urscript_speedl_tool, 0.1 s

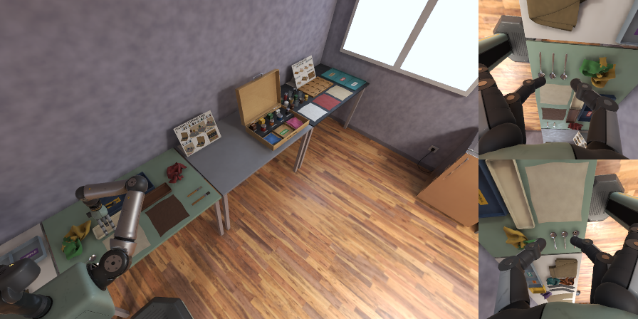R -831 1263 595, -10 99 -9, 67 0 -74, 39, tips 0 -29 145, 23 103 129, 0 28 147, -23 100 132. L -1173 1267 282, 11 99 10, -67 0 74, 40, tips 0 30 145, 23 -103 129, 0 -28 147, -23 -102 129. Base. Camera 1618, -1 76 65, 100 1 0

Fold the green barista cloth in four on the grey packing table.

speedl(in_tool([0.000, 0.000, 0.000, 0.00, 0.00, 0.00]), a=5) # right
rq_move(176) # right
set_thumb([0.000, 0.000, 0.000]) # right
set_index([0.000, 0.000, 0.000]) # right
set_middle([0.000, 0.000, 0.000]) # right
set_ring([0.000, 0.000, 0.000]) # right
speedl(in_tool([0.000, 0.000, 0.000, 0.00, 0.00, 0.00]), a=5) # left
rq_move(174) # left
set_thumb([0.000, 0.000, 0.000]) # left
set_index([0.000, 0.000, 0.000]) # left
set_middle([0.000, 0.000, 0.000]) # left
set_ring([0.000, 0.000, 0.000]) # left
set_base([0.000, 0.144, 0.00])
